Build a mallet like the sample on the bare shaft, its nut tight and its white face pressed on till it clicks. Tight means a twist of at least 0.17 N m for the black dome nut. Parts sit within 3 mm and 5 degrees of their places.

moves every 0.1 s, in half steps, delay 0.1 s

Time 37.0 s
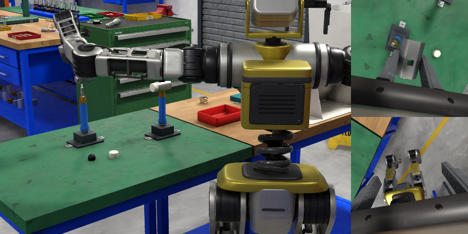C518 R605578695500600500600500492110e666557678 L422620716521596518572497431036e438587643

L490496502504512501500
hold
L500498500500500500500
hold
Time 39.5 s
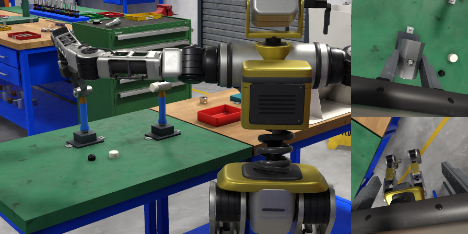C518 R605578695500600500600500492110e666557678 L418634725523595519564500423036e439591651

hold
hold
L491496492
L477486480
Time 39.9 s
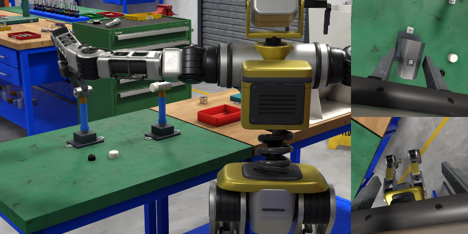C518 R605578695500600500600500492110e666557678 L418634725523595519564500423051e439591651

L469482472499494499500
L470488471494484500500
L477500475490470499500
L487514482486458497500
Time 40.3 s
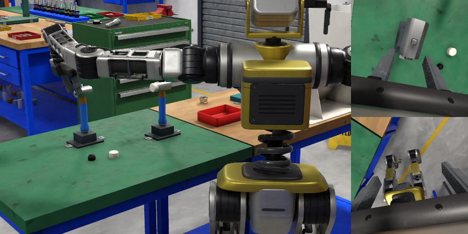C518 R605578695500600500600500492110e666557678 L412631719522596519570498429051e439590649

L498526482483448497495
L508532477482440499500
L517536466482436502500
L526540453483436500500
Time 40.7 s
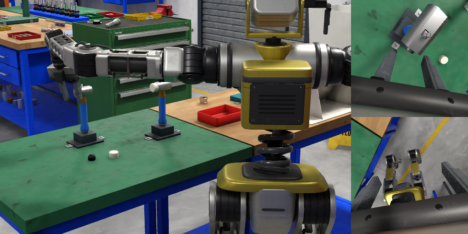C518 R605578695500600500600500492110e666557678 L412637714517598514592490463046e438588645

L532540445483436500500e499468441
L532540442483434500500e504474442
L532542442487434502500
L531542440486434503500
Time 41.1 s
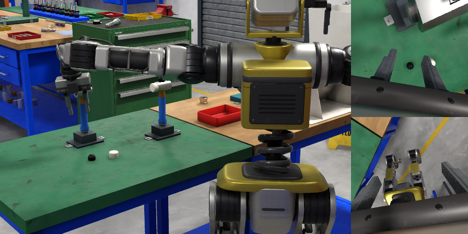C518 R605578695500600500600500492110e666557678 L419646702510599509599489512046e438582632

L532540442487434504500
L532540442489434506500
L529538445490438504500
L528534452493444504500e508484477
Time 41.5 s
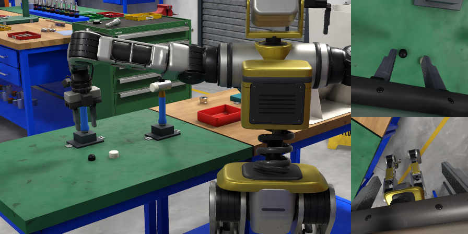C518 R605578695500600500600500492110e666557678 L426655689503600503581495558046e440575623

L521526462493456504500
L515518473496468504500
L510512484499480501500
hold
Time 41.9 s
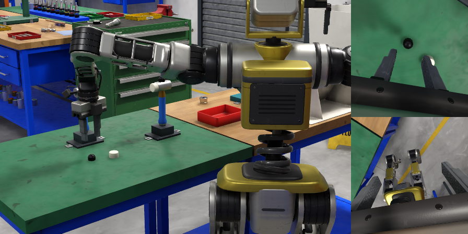C518 R605578695500600500600500492110e666557678 L430660683500600500562500579046e442571620

L500500497
hold
hold
L499518501
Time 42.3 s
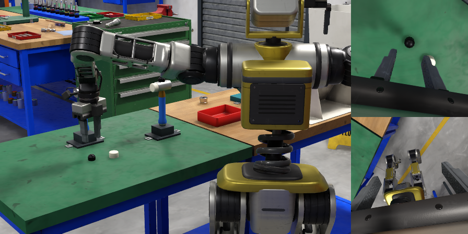C518 R605578695500600500600500492110e666557678 L430661681500600500559500581046e442571619

L497538503
L496552501
L497554500
L499548499
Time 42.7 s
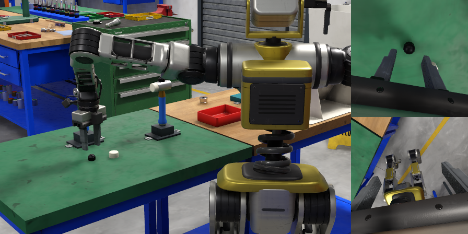C518 R605578695500600500600500492110e666557678 L430668682500600500559500581046e441573622

L500538500
L501530501
L500522500
L500512500
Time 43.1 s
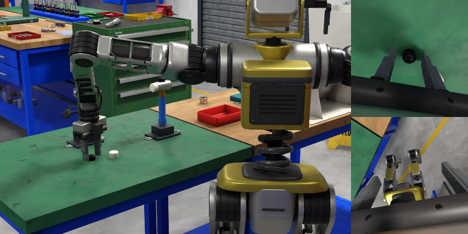C518 R605578695500600500600500492110e666557678 L430676682500600500559500581046e439576627

hold
hold
L500500500500500500460
L500500500500500500460
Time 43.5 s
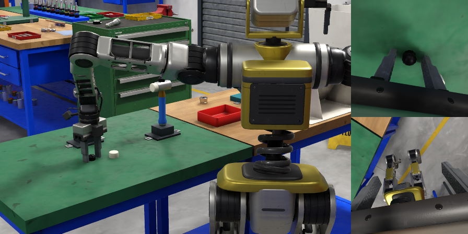C518 R605578695500600500600500492110e666557678 L430678682500600500559500581046e439577627

L500500500500500500463
hold
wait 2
L499474501500498500500
L499448504500492500500
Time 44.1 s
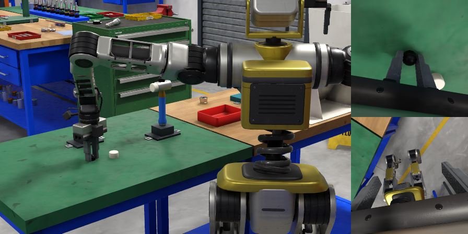C518 R605578695500600500600500492110e666557678 L430678682500600500559500581023e439577627

L497428514499476501500
L495418526499458501500e504492482
L492412534500442500500
L490408538500432500500
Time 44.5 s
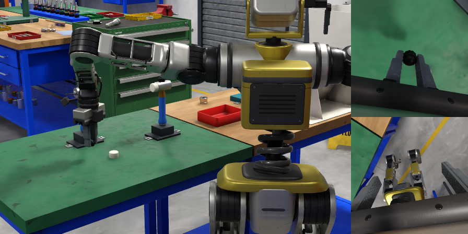C518 R605578695500600500600500492110e666557678 L429666684499600500548500588023e441573623

L492406540499430499500
L492408543500430500500
L491410544500430500500
L491412547500430500500
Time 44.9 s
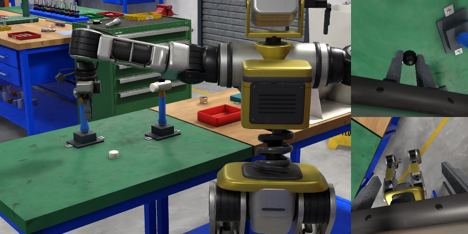C518 R605578695500600500600500492110e666557678 L427643693500600500493500600023e440573624

L491422552500430500500
L488434558500430500500
L485450569500430500500
L482464575500432503500
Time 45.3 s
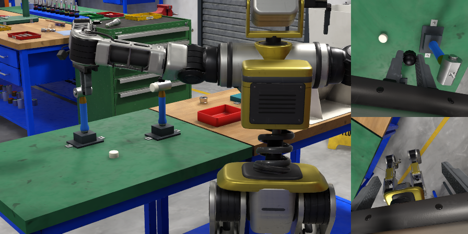C518 R605578695500600500600500492110e666557678 L425626705500600500444500583023e439578634

L484480574499438501500
L486490568500446500500e522556603
L492496557500460503500e522518575
L492494543500472503500e517498551
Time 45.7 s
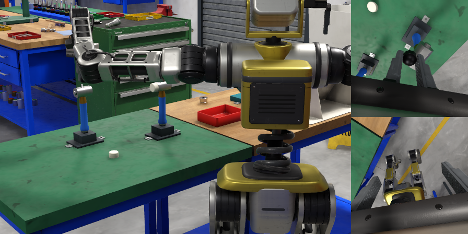C518 R605578695500600500600500492110e666557678 L421621720502600500413501549023e441594657

L495498526501484501500
L497500511501494501500
hold
hold
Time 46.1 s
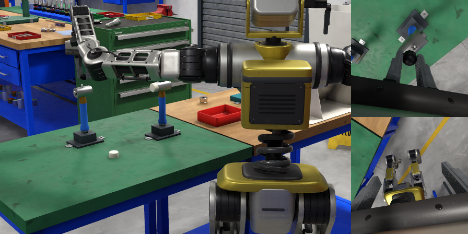C518 R605578695500600500600500492110e666557678 L420620726500600500407500536023e443594664

L490506493
L481512487
L486514492
L496514499
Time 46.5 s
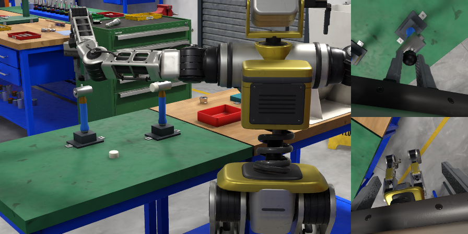C518 R605578695500600500600500492110e666557678 L418621724500600500407500536023e443594662

L500514500
L501514499
L500514500
L500512500
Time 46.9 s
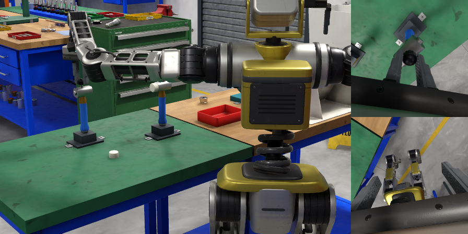C518 R605578695500600500600500492110e666557678 L418625724500600500407500536023e442595661

L500508500
hold
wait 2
L500502500
L500504500500508500500
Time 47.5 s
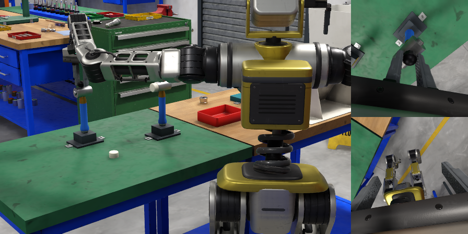C518 R605578695500600500600500492110e666557678 L418626724500600500407500536023e442595660

L500504500500546500500
L499504499500586500500
L499504499500606500500
L500504500500610500500
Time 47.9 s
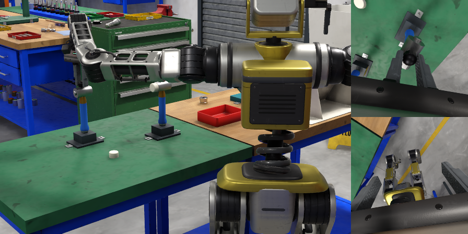C518 R605578695500600500600500492110e666557678 L418626724500600500423500564023e442595660

L499504501499610501500
L499504501500610500500
L497504500500612500500
L497504500500612500500
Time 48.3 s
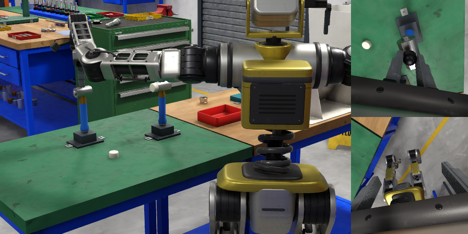C518 R605578695500600500600500492110e666557678 L418626724500600500494500600023e442594660

L499504501500610500500
L499504501500610500500
L499504501500612500500
L499504501500612500500
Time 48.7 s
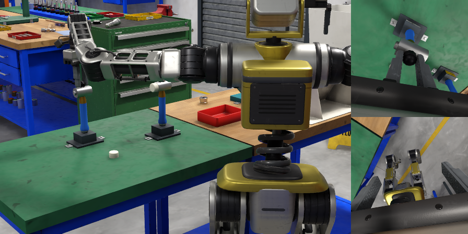C518 R605578695500600500600500492110e666557678 L418626724500600500569500572023e442594660

L499504501500610500500
L500504503500610500500
L500504503500612500500
L500504503500612500500
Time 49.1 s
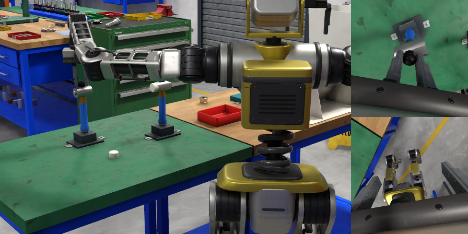C518 R605578695500600500600500492110e666557678 L418626724500600500600500499023e442594660

L500504500501610499500
L500504500500610497500
L501504501499612499500
L501504501500612500500
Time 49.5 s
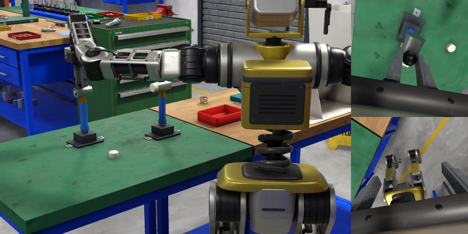C518 R605578695500600500600500492110e666557678 L418626724500600500568500426023e442593660

L501504501499610499500
L500504500499610499500
L500504500499612499500
L500504500499612499500
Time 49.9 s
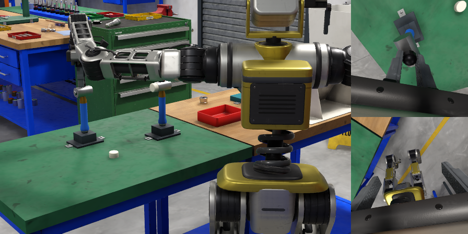C518 R605578695500600500600500492110e666557678 L418626724499600500492500400023e442593660

L500504500499610499500
L500504500499602499500
L500504500499566499500
hold
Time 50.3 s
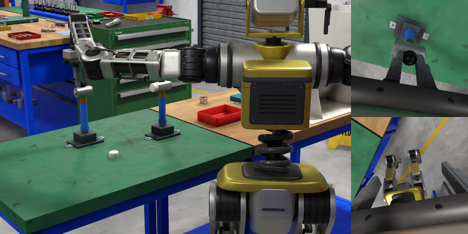C518 R605578695500600500600500492110e666557678 L418626724500600500423500436023e442593660

L501504499500506500500
hold
hold
L500504500499500499514
